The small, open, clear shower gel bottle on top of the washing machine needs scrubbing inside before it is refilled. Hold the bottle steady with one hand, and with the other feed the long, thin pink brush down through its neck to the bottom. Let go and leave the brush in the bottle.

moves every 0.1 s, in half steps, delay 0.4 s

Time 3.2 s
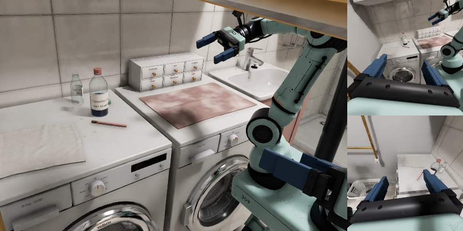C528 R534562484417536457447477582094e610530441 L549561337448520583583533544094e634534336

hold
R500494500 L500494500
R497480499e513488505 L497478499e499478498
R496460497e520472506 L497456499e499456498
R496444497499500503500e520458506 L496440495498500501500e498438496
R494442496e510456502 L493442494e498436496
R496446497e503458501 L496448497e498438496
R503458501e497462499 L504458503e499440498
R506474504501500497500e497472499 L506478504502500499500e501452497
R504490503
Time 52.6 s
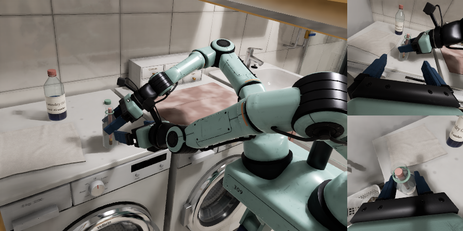C528 R454623449426564477470500596048e553568510 L479609426440538570576500565093e564543349

R444494584500516500500e489494494
R441496591500516500500e484500494
R438496595500516500500e480504496
R436498599502518499500
R434500599500518500500
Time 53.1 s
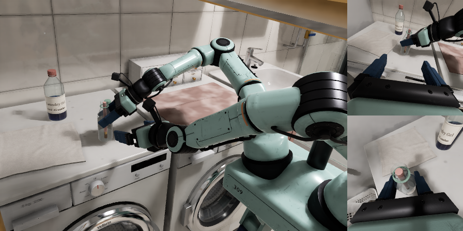C528 R447622460425564482477500597048e552567510 L479608426439538570576500565093e564543349

R435498601501518502500
R436498603500518500500
R436498603500520500500
R437500602500520500500
R439500601501520502500
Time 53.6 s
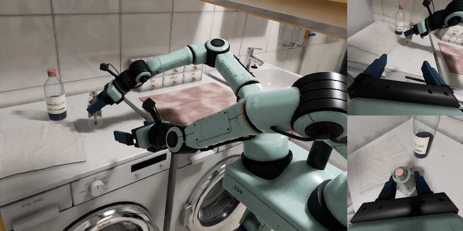C528 R432621482424564492490500599048e547568508 L479609426440538570576500565093e564543349

R440500599501518502500
R441500596502518499500
R445502590502516499500
R455506574500514500500
R467514557501510502500
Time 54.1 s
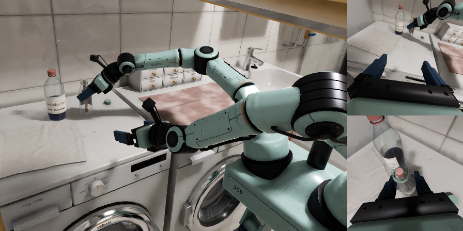C528 R417621505423564503504500600048e537576505 L479608426439538570576500565093e564543349

R479518536501508502500
R489520518
R494512507
R497508504500500500526
hold
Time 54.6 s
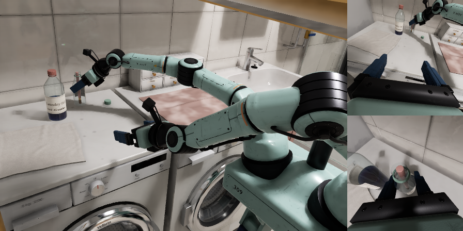C528 R406622524424564512516500599048e523586497 L479609426439538570576500565093e564543349

R500502500
hold
R502498499
R511486499
R522472496
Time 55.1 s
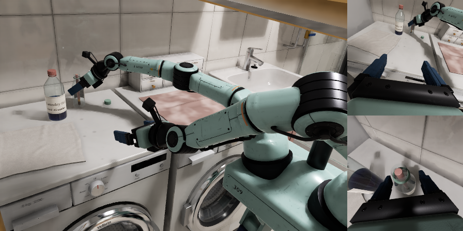C528 R404625527424564513517500598074e520588494 L479609426439538570576500565093e564543349

R541452494
R555438485500500500504
R560426472501498502500
R555424452500496504512e576420531
R540432430501494506500
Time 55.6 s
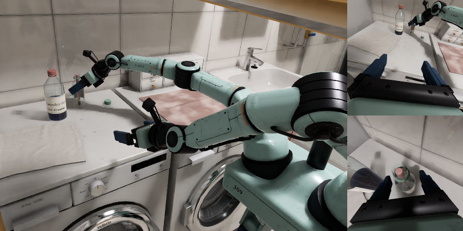C528 R406623526424564513517500598074e522587496 L479609426440538570576500565093e564543349

R526444413500494509517
R499460403501494511500
R477476407501494511504
R455496417502494508500
R445506431501496506500
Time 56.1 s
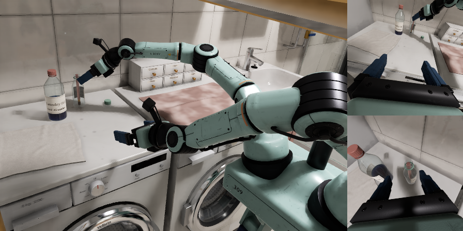C528 R418608519422562513516499599074e538571505 L479609426440538570576500565093e564543349

R453510451500498504500
R467508467500498504500
R484504485
hold
hold
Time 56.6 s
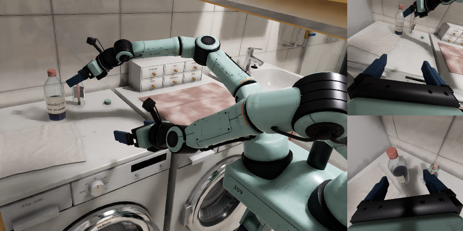C528 R413603499418556510512500599093e535565501 L479609426439538570576500565093e564543349

hold
R491510500
R478520501
R461536503
R449546504
R442552503
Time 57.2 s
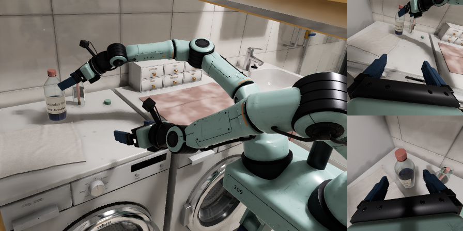C528 R408604495417554509511500599093e532567499 L479609426439538570576500565093e564543349

R442550503
R451542503
R460532503
R473520504
R483512501
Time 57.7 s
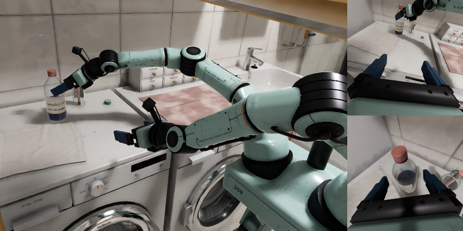C528 R400612495417554509511500599093e523575495 L479609426439538570576500565093e564543349

hold
hold
hold
R500500500500500500471
hold
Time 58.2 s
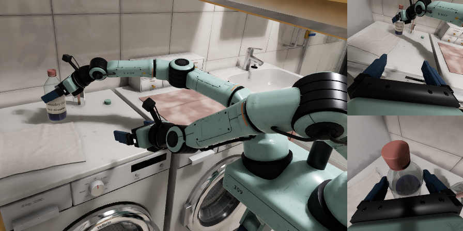C528 R391619496417554509511500599093e515584488 L479609426439538570576500565093e564543349

hold
hold
R500498500
R500494500
R498488501
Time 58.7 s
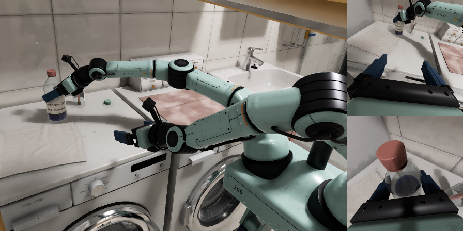C528 R391619496417554509511500599075e515584488 L479609426440538570576500565093e564543349

R500482500
R499480498
R502484499
R500488500
hold
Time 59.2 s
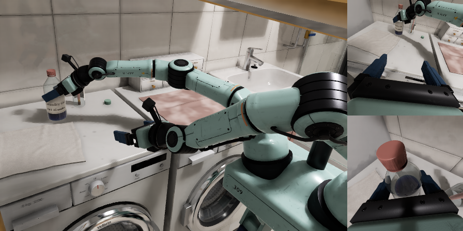C528 R391618496417555509511500599075e515584488 L479609426440538570576500565093e564543349

R500494500
hold
hold
hold
R515498504500498500500
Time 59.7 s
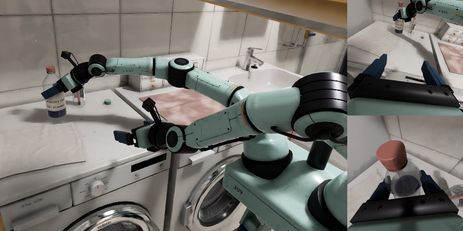C528 R391616496417555509511500599075e515583488 L479609426440538570576500565093e564543349

R534496511500494500500
R560494520500490500500
R581494526500486500500e581474570
R598496531500482500500e597476576
R608496533500480500500e607484574
R614498535500480500500e613494567
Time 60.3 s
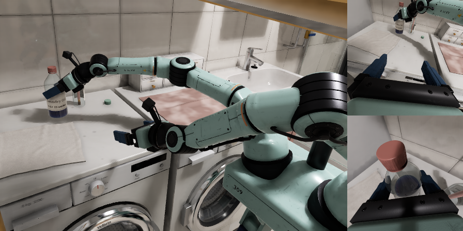C528 R393616497417555508510500600075e517582490 L478609426440538570576500565093e564543349

R611500534500480500500
R596504530500482500500
R576510522500484500500
R548516513
R528518509
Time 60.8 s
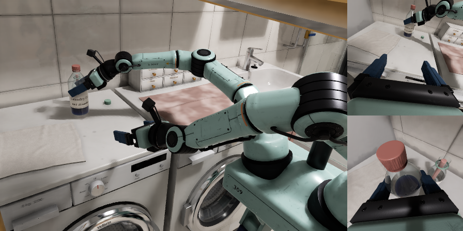C528 R414615503416555497497500600075e538578506 L478609426440538570576500565093e564543349

R512514503
R505510502500498500519
hold
R500502500
hold
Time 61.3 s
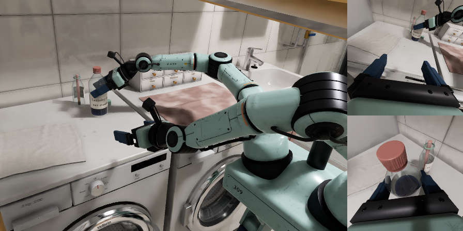C528 R430617508417555489487500599075e554582513 L479609426440538570576500565093e564543349

R503502501
R512494501
R524482504
R542468505
R557456509
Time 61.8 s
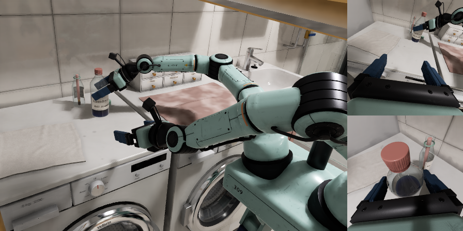C528 R431619509417554488486500599094e554583514 L479609426440538570576500565093e564543349

R570446509
R573438510
R573428510
R569424510
R561424507500500500500
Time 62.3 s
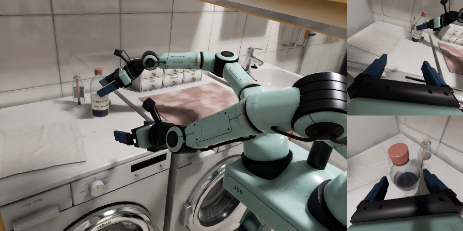C528 R437614509417555489486500599094e561579515 L479609426440538570576500565093e564543349

R549432506
R535448504
R524466504
R512482501
hold
